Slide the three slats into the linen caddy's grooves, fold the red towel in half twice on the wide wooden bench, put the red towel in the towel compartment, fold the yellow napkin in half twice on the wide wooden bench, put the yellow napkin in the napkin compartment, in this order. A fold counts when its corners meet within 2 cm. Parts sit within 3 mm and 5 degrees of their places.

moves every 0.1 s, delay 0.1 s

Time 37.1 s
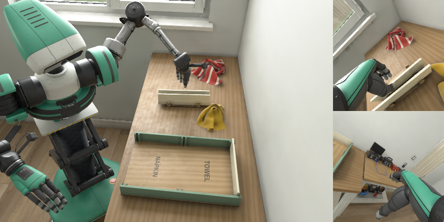C541 R414693366533592480579461453096t515488623i521606624m504606625r487607622l472604602e296668402 L526713549500600500488500401018t515470625i521437626m504437625r487436622l472434609e465631575

L499523506
L500514501
L499506500
hold
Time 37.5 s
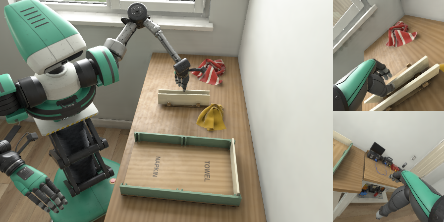C541 R415694366533592480579461453096t515488623i521606624m504606625r487607622l472604602e296668402 L526720550500600500491500400018t515470625i521437626m504437625r487436622l472434609e467632574

hold
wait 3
L501500500
hold
hold
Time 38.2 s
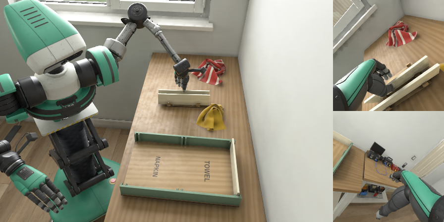C541 R415694366533592480579461453096t515488623i521606624m504606625r487607622l472604602e296668402 L526720550500600500491500400018t515470625i521437626m504437625r487436622l472434609e467632574

hold
L500500500500501500500
L500501500500503500500
L501503500500505500500
L501505500500505500500
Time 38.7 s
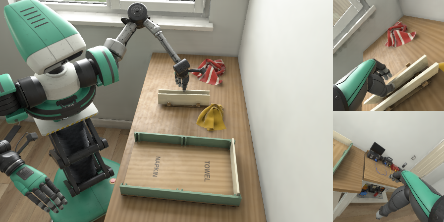C541 R414694366533592480579461453096t515488623i521606624m504606625r487607622l472604602e296668402 L526721550500600500487500401018t515470625i521437626m504437625r487436622l472434609e467632574

L500508500500504500500
L500510500
L500510500
L500510500
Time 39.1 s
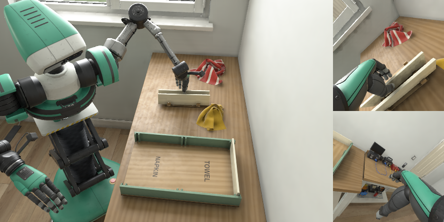C541 R414694366533592480579461453096t515488623i521606624m504606625r487607622l472604602e296668402 L526725550500600500483500401018t515470625i521437626m504437625r487436622l472434609e468633574

L501507500
L501504500
L500502500
hold
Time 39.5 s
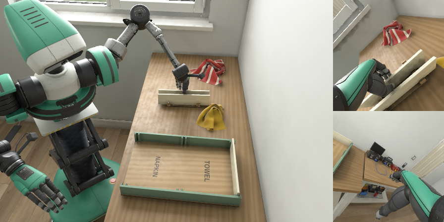C541 R415694366533592480579461453096t515488623i521606624m504606625r487607622l472604602e296668402 L527727550500600500483500401018t515470625i521437626m504437625r487436622l472434609e469634574

hold
Lt500497500i500504500m500503500r500503500l500502500
Lt500494500i500506500m500505500r500505500l500505500
Li500506500m500505500
Lt500495500i500506500m500505500r500505500l500505500
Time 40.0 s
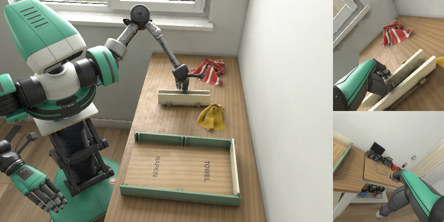C541 R414694366533592480579461453096t515488623i521606624m504606625r487607622l472604602e296668402 L527727550500600500483500401008t516465625i521442626m504442625r487440622l472438609e469634574

Lt500495500i500506500m500505500r500505500l500505500
Lt499500500i500502500m500505500r500505500
Li500501499m500505500r500505500l500505500
Lt500489497i500508498m500502499r500507500l500508500
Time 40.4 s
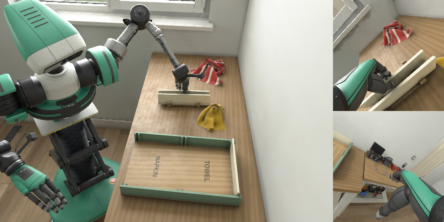C541 R414694366533592480579461453096t515488623i521606624m504606625r487607622l472604602e296668402 L527727550500600500483500401006t515466625i521444626m504446626r487446622l472443609e469634574

Lt503472489i499515494m500504497
Lt505460479i498522490m501508495
Lt506458476i498525488m501510494r502507497
Lt505459477m501511494r502508496
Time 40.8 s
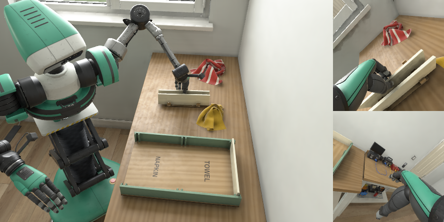C541 R414694366533592480579461453096t515488623i521606624m504606625r487607622l472604602e296668402 L526727550500600500483500401001t516462624i522444626m504446625r487449623l472450609e469634574

L500497500t504460477i497526487
L500495500
L500491500i498526487
L500489500
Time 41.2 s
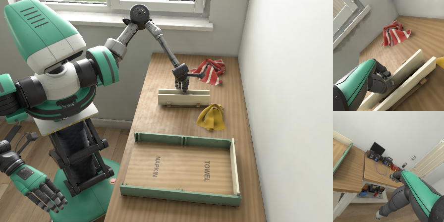C541 R415694366533592480579461453096t515488623i521606624m504606625r487607622l472604602e296668402 L527725550500600500483500401001t516462624i520444626m504446625r487450622l472450609e468633574

L500488501
L500488501
L500490500
L500492500
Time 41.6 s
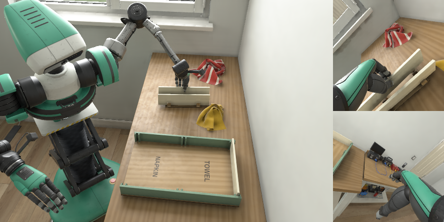C541 R414694366533592480579461453096t515488623i521606624m504606625r487607622l472604602e296668402 L527721550500600500483500401001t517462624i521444626m504447625r487450622l472450609e466632574

L500490501
L500485501
L499473500
L498463498500501500500e487497506
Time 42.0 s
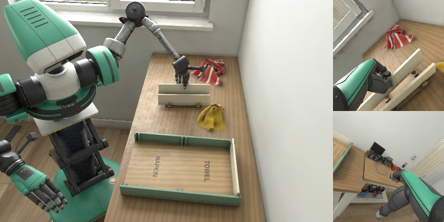C541 R415694366533592480579461453096t515488623i521606624m504606625r487607622l472604602e296668402 L527713550500600500483500401001t517462624i521444626m504447625r487450622l472450609e463630575

L498465489500504500500e492505509
L498474480500508500500
L499487470500512500500
L499496464500514500500
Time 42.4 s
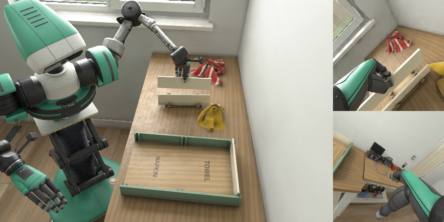C541 R414694366533592480579461453096t515488623i521606624m504606625r487607622l472604602e296667402 L526702540501600500470500405001t517462624i521444626m504447625r487451622l472450609e462631577

L498501462500515500500
L497501463500516500500e515502491
L496500463500516500500t503461478i498527487m501509495
L496499462499515500500
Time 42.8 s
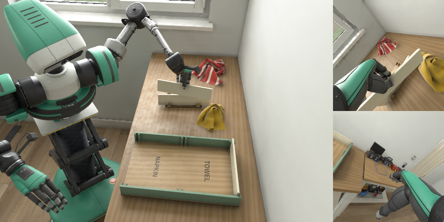C541 R414694366533592480579461453096t515488623i521606624m504606625r487607622l472604602e296667402 L525702524501600500448501414001t517461624i521444627m504447625r487451622l472450609e469632573

L497500461499515500500
L497500462499515499500
L497501463500515499500
L497501462500515500500
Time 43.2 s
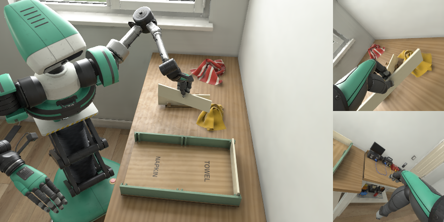C541 R414694366533592480579461453096t515488623i521606624m504606625r487607622l472604602e296667402 L524703507501600500430501428001t517461624i521444627m505447625r487451621l472450609e478637569

L497501462499515500500e520512485
L498501463499515500500
L498501463499515500500
L498500464499515499500t501461478i498528486
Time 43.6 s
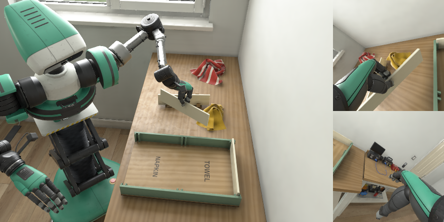C541 R415694366533592480579461453096t515488623i521606624m504606625r487607622l472604602e296668402 L523703493501600500418501443001t517461624i521444627m505447625r487451621l472450609e487642562

L497500464499515499500
L497499463499516500500e507487477
L497498461499516500500
L496498461499515499500e504488475
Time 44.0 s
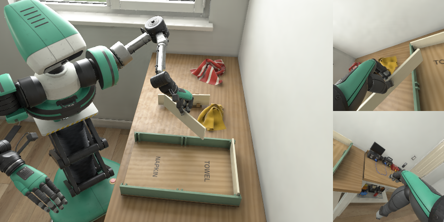C541 R415693366533592480579461453096t515488623i521606624m504606625r487607622l472604602e296667402 L522703476501600499407501463001t517461624i521444627m505447625r487451621l472450609e491638551

L496500462499515499500
L497501462499516500500
L497499461499516500500
L496499461499515500500
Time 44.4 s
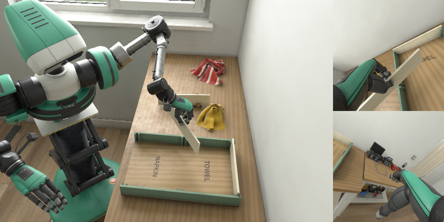C541 R415694366533592480579461453096t515488623i521606624m504606625r487607622l472604602e296668402 L521703458502600499401501488001t517461624i521444627m505447625r487451621l472450609e492634540

L497499461499515499500
L498499461499516499500
L499499462499516500500
L499501463499515500500
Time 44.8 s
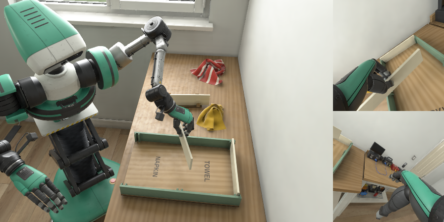C541 R415694366533592480579461453096t515488623i521606624m504606625r487607622l472604602e296668402 L520704441501600498401502511001t517461624i521444627m505447625r487451621l472450609e492631528

L498510469499513499500
L498519476499510499500e506509482
L499520487e509515490
L501516496499502500500
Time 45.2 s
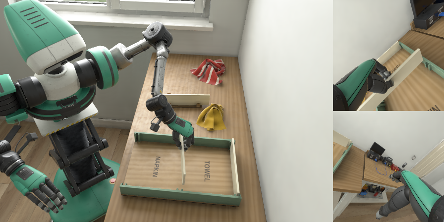C541 R414694366533592480579461453096t515488623i521606624m504606625r487607622l472604602e296668402 L519710432502600498403502522001t517461624i521444627m505447625r487451621l472450609e495634521

L501509501
hold
Lt500462479m500509496
hold
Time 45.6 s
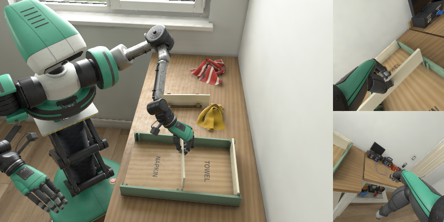C541 R414694366533592480579461453096t515488623i521606624m504606625r487607622l472604602e296668402 L519712433502600497403502523001t517461624i521444627m504447625r487451621l472450609e495636521

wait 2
L499499499500502499500
L499500499500503499500
L499500499500504499500
L500500500500504499500
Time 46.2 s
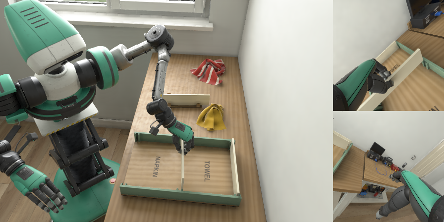C541 R414694366533592480579461453096t515488623i521606624m504606625r487607622l472604602e296668402 L519713432503600497404503527001t517462624i521444627m504447625r487451621l472450609e495636521

L499500500500504499500
L499500500500504499500
hold
L500499500500501500500
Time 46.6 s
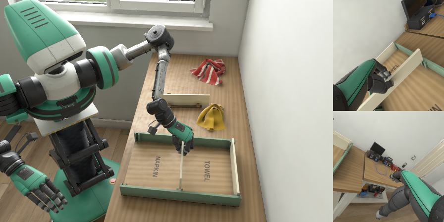C541 R415694366533592480579461453096t515488623i521606624m504606625r487607622l472604602e296668402 L519713432504600497405505532001t517462624i521444627m504447625r487451621l472450609e496636522

hold
hold
L500500500
L500501499
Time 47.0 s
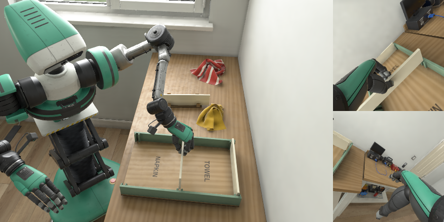C541 R415694366533592480579461453096t515488623i521606624m504606625r487607622l472604602e296668402 L519713432504600497406504532001t517461624i521444627m504447625r487451621l472450609e496636522

L500502499
L500503500
L501503500
L500503499
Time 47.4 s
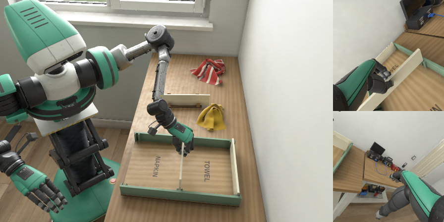C541 R415694366533592480579461453096t515488623i521606624m504606625r487607622l472604602e296668402 L520714432504600497405504532001t517462624i521444627m504447625r487451621l472450609e496637522

L500503499t499462479
L499503500499500499500
L499502501
L500502501499500500500
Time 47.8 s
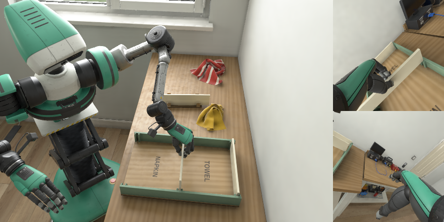C541 R415694366533592480579461453096t515488623i521606624m504606625r487607622l472604602e296668402 L519716431505600496406506532001t516462624i521444627m504447625r487451621l472450609e496637521

L500503501
L500503501499500500500
L500503501
L500503501
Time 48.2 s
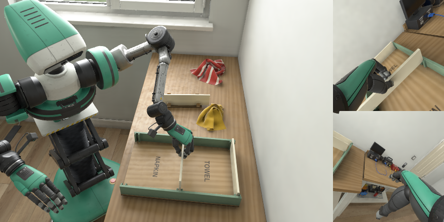C541 R415694366533592480579461453096t515488623i521606624m504606625r487607622l472604602e296668402 L520717432504600495406506532001t516462624i521444627m504447625r487451621l472450609e496638522

L500502500
L500501500
hold
hold
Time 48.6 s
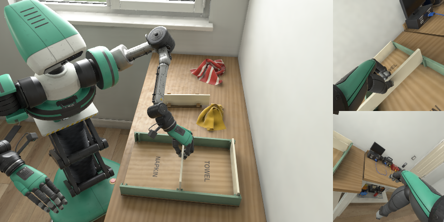C541 R415694366533592480579461453096t515488623i521606624m504606625r487607622l472604602e296668402 L519718432504600495406506532001t516462624i521444627m504447625r487451621l472450609e497638521

hold
hold
hold
L499499500t499462479i498529485
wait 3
L499500500
L499501500
L500504500
L500506500
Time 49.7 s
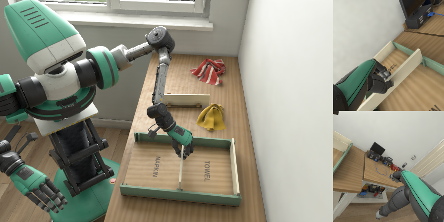C541 R415694366533592480579461453096t515488623i521606624m504606625r487607622l472604602e296668402 L519719431504600495406506532001t516462624i521444627m504447625r487451621l472450609e497638521

L500507500
L499507500
L499507499500501501500
L499507499
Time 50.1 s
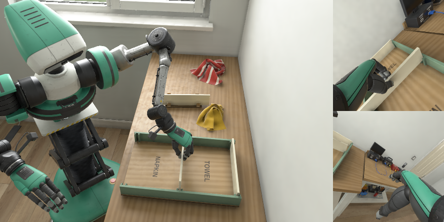C541 R414693366533592480579461453096t515488623i521606624m504606625r487607622l472604602e296668402 L519721432504600495406506532001t516462624i521444626m504447625r487451622l472450609e497639521

L499510499
L499512499
L500508500
L499505500
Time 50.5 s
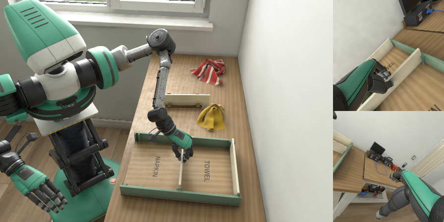C541 R415694366533592480579461453096t515488623i521606624m504606625r487607622l472604602e296668402 L519725432504600495406505533001t516462624i521444627m504447625r487451621l472450609e497640520

L500507500
L500508500
L500506500
L500503500
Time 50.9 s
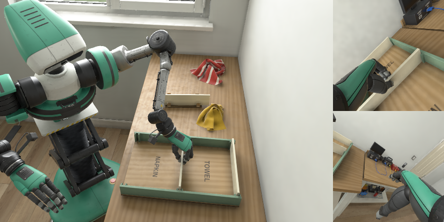C541 R415694366533592480579461453096t515488623i521606624m504606625r487607622l472604602e296668402 L519727432504600495406505533001t516462624i521444627m504447625r487451621l472450609e498641519

hold
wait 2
Lt498480492i499515494m500504498r501503499
Lt500499500i500500501m500501500r500500501
Lt500501500i500499500m500499500r500499500l500499500
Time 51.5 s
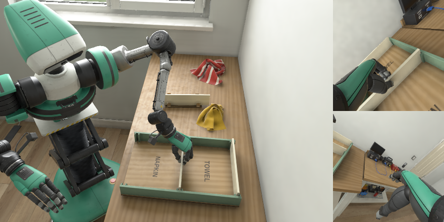C541 R414694366533592480579461453096t515488623i521606624m504606625r487607622l472604602e296668402 L519727431504600495406505533002t516462624i520444627m504447625r488451621l472450609e498641518

Lt500501500i500499500m500498500r500498499l500498500
Lt500501499i500496500m500498499r500497500l500497500
Lt500502499i500496499m500497500r500497500l500496500
Lt499507499i500489498m500491500r500492499l500490500
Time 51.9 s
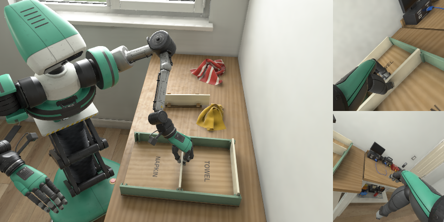C541 R415694366533592480579461453096t515488623i521606624m504606625r487607622l472604602e296668402 L520728431504600495406505533006t516465625i520442627m504445625r488448622l472447609e498641518

L500500501499499500500t499509500i501488498m500490501r500487500l500487500
Lt499506500i501494498m500493500
L500500500500500500500t500502500i501500500m500497500l500493500
L500499500i500503500
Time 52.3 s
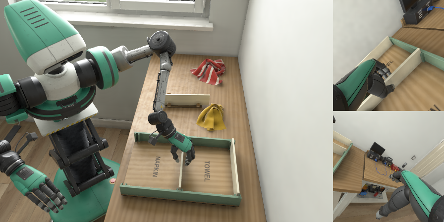C541 R415694366533592480579461453096t515488623i521606624m504606625r487607622l472604602e296668402 L519728432504600494406505532023t515472624i521433625m504435625r487435622l472434609e498641518

L500499500r500499500
hold
hold
L500495500
L500488500
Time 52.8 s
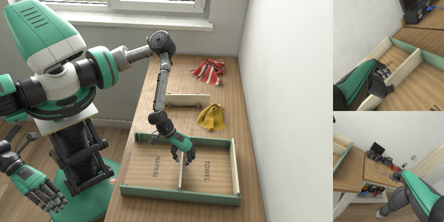C541 R414694366533592480579461453096t515488623i521606624m504606625r487607622l472604602e296668402 L519728432504600494406505532022t515472624i521435625m504435625r487434622l472433609e498641519

L500477500
L500469502500499500500
L500470512500494500500
L501476524500489501500
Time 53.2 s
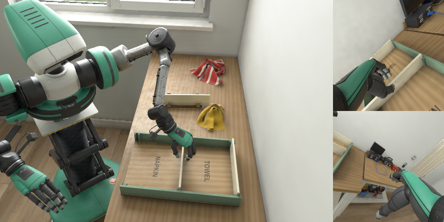C541 R415694366533592480579461453096t515488623i521606624m504606625r487607622l472604602e296668402 L520717432504600494405505531022t515472624i521435625m504435625r487434622l472433609e496638524

L502486532500486501500
L503495537501484501500
L503500539501483501500
L503500539501483501500
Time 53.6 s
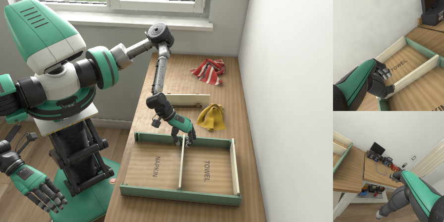C541 R415694366533592480579461453096t515488623i521606624m504606625r487607622l472604602e296668402 L520712449504600495400504506022t515472624i521435625m504435625r487434622l472433609e496638535

L503499539501483501500
L502499540501483501500
L502500540501483501500
L503500539501483501500e500521526
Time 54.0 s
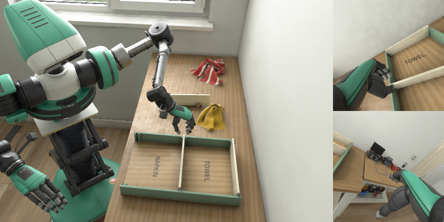C541 R414694366533592480579461453096t515488623i521606624m504606625r487607622l472604602e296668402 L521712466503600496402503482022t515472624i521435625m504435625r487434622l472433609e495644546

L503499539501483501500
L503499539501483500500
L503500535501485500500e497527522
L503500529501487501500e496521517
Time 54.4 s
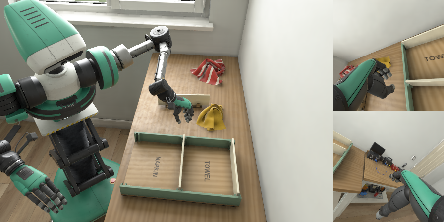C541 R415694366533592480579461453096t515488623i521606624m504606625r487607622l472604602e296668402 L522711480503600497408502461022t515472624i521435625m504435625r487434622l472433609e495657558

L503499527501488501500e494509514
L503499530501486500500e488486514
L503498536501484500500
L503500541502483501500
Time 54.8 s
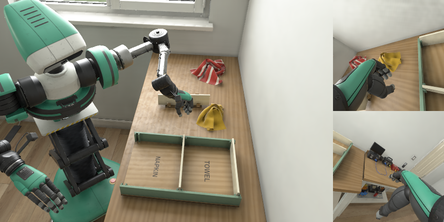C541 R415694366533592480579461453096t515488623i521606624m504606625r487607622l472604602e296668402 L523711495503600498419501441022t515472624i521435625m504435625r487434622l472433609e489653565

L504499541501483501500
L503500541501483501500
L502499540501483501500
L503499538500483501500
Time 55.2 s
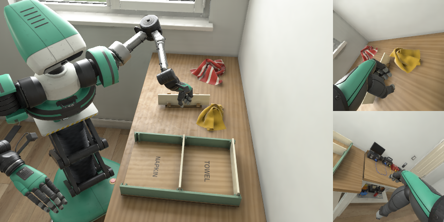C541 R415694366533592480579461453096t515488623i521606624m504606625r487607622l472604602e296668402 L524711512502600499437500423022t515472624i521435625m504435625r487434622l472433609e479641571

L504499537501483501500
L503499537501484500500
L503500537501484500500
L504499538501483501500
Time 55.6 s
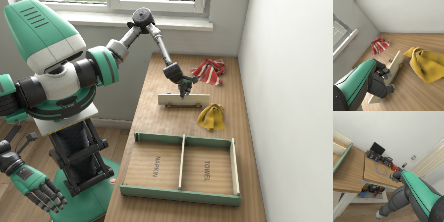C541 R415694366533592480579461453096t515488623i521606624m504606625r487607622l472604602e296668402 L525711527501600499455500411022t515472624i521435625m504435625r487434622l472433609e471636574

L504501537501484501500
L503511527500488501500
L501521516500493500500
L500521507501497500500
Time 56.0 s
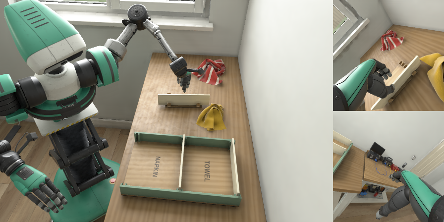C541 R414694366533592480579461453096t515488623i521606624m504606625r487607622l472604602e296668402 L526716541500600499475499403022t515472624i521435625m504435625r487434622l472433609e468635575

L500514502
L500507500
hold
hold
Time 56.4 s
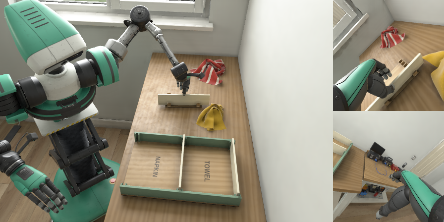C541 R414694366533592480579461453096t515488623i521606624m504606625r487607622l472604602e296668402 L527720541500600500476500403022t515472624i521435625m504435625r487434622l472433609e470636575

hold
L499501499
L498503499
L498505499
